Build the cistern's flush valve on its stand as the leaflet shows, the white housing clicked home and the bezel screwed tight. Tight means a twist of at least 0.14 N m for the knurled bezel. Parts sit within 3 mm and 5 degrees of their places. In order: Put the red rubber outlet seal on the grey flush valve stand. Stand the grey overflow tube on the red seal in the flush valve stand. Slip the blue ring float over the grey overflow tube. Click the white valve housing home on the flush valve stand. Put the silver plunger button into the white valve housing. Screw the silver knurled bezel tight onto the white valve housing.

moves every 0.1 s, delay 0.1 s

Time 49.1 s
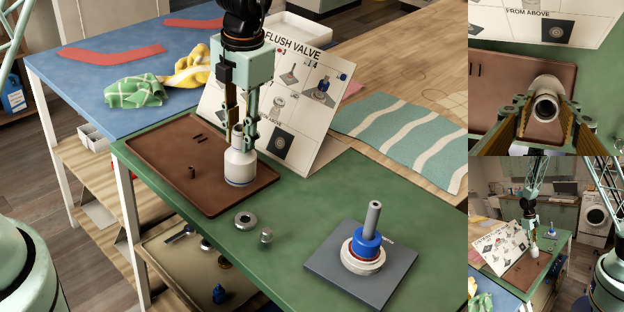C538 R503665482499600501567501426042e458480440

R500494500
R501486498
R508475491
R516469483
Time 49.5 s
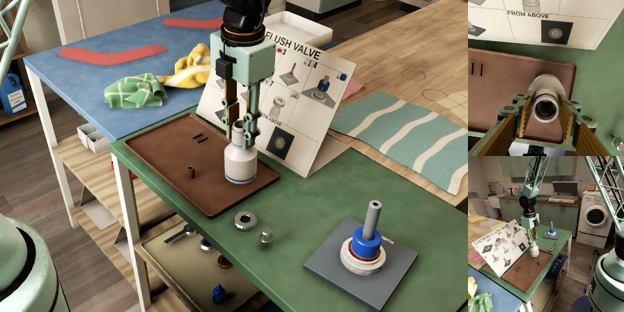C538 R504662482499600501567501426042e457479439

R524466473
R529467468
R532470465
R533472464
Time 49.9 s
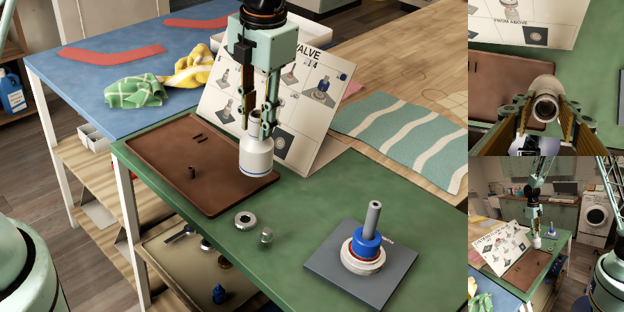C538 R514648471498600502567503426042e454473426

R534474463
R534474462
R535476462
R535477462
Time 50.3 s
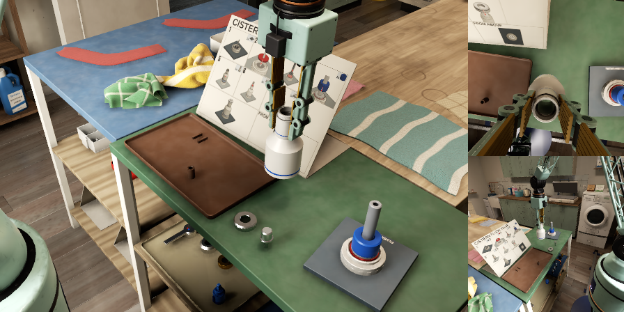C538 R528637455498600503567503426042e454470415

R535478461
R536478461
R536479461
R536481461
